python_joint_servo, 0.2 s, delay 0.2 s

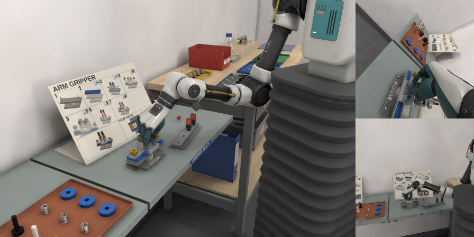R joints 11 7 97 8 -65 -27, 521 -282 89, 15 -26 -95, 92 38 4, 2, tips 15 35 124, 16 58 125, 7 45 63, -10 43 57, -22 42 52. Torso joints 457. Base. Camera 914 570 591, -47 -78 -41, -86 52 -1
arm.servo_j([0.190, 0.120, 1.694, 0.134, -1.139, -0.478])
arm.gripper.move(0.002)
arm.move_thumb(0.015, 0.035, 0.124)
arm.move_index(0.016, 0.058, 0.125)
arm.move_middle(0.007, 0.045, 0.063)
arm.move_ring(-0.010, 0.043, 0.057)
arm.move_little(-0.022, 0.042, 0.052)
torso.move(0.457)
base.move(0.000, 0.000, 0.000)

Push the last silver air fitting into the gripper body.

arm.servo_j([0.192, 0.120, 1.708, 0.134, -1.156, -0.475])
arm.gripper.move(0.000)
arm.move_thumb(0.017, 0.041, 0.122)
arm.move_index(0.017, 0.053, 0.123)
arm.move_middle(0.006, 0.045, 0.064)
arm.move_ring(-0.010, 0.043, 0.056)
arm.move_little(-0.022, 0.042, 0.051)
